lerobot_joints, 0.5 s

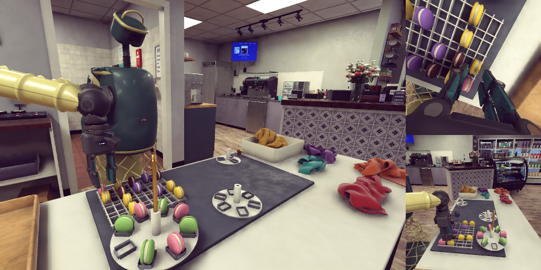R joints 134 69 42 125 96 75 51, 584 -369 893, 4 0 -100, -2 -100 0, 33. Torso joints 556. Camera 1190 -568 1180, -66 71 -24, 73 68 2
{"j1.pos": 133.9, "j2.pos": 69.1, "j3.pos": 42.0, "j4.pos": 125.3, "j5.pos": 96.5, "j6.pos": 75.3, "j7.pos": 50.6, "grip.pos": 30, "t1.pos": 555.6}

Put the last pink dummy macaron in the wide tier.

{"j1.pos": 135.1, "j2.pos": 71.2, "j3.pos": 40.4, "j4.pos": 129.3, "j5.pos": 96.3, "j6.pos": 77.1, "j7.pos": 60.8, "grip.pos": 30, "t1.pos": 555.6}
